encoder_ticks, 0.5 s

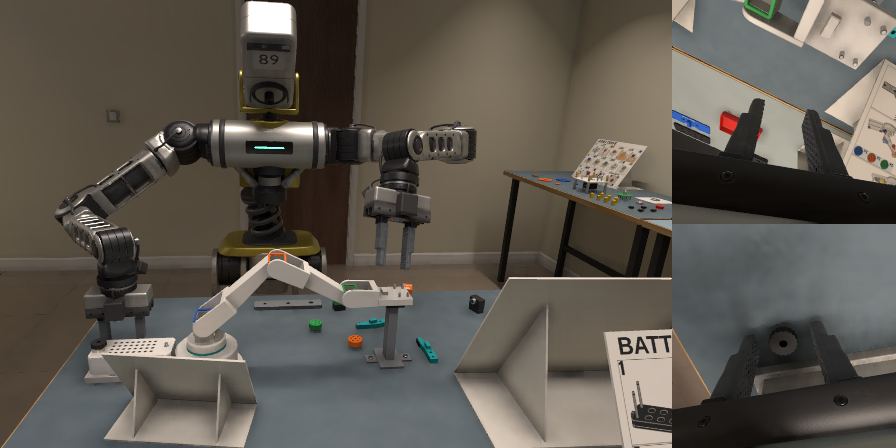R joints 39 48 -46 97 -122 94 -147, 439 -283 15, 0 0 -100, -3 100 0, 50. L joints 100 50 -94 96 -97 70 -121, 557 214 232, 43 -13 -89, -13 97 -20, 37. Torso joints 475. Base. Camera 1268 3 513, -95 14 -28, 14 99 4
2487,2590,1524,3147,665,3123,374,50,3183,2613,979,3144,941,2842,673,37,475,0,0,2048

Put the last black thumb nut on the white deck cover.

2501,2597,1530,3163,679,3145,382,0,3183,2614,979,3145,940,2842,673,37,475,0,0,2048
